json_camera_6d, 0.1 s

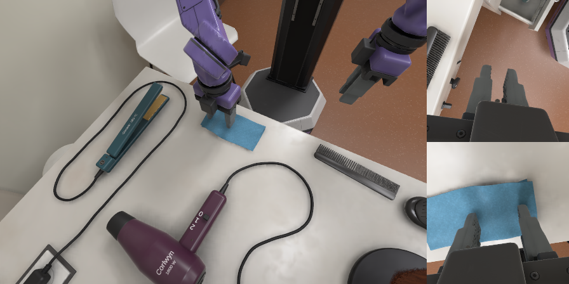R 20 -65 543, 12 44 89, -83 -44 33, 49. L 303 -108 463, -9 51 86, 30 -81 51, 18. Camera 1241, -12 -44 -89
{"right": {"position": [0.020, -0.065, 0.543], "rotation": [-0.540, 0.780, -0.316, -0.834, -0.444, 0.329], "gripper": 0.049}, "left": {"position": [0.303, -0.108, 0.463], "rotation": [-0.950, -0.300, 0.082, 0.299, -0.805, 0.512], "gripper": 0.018}}

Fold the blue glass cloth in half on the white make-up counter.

{"right": {"position": [0.021, -0.060, 0.553], "rotation": [-0.539, 0.781, -0.316, -0.834, -0.442, 0.330], "gripper": 0.049}, "left": {"position": [0.303, -0.108, 0.463], "rotation": [-0.950, -0.300, 0.082, 0.299, -0.806, 0.512], "gripper": 0.018}}
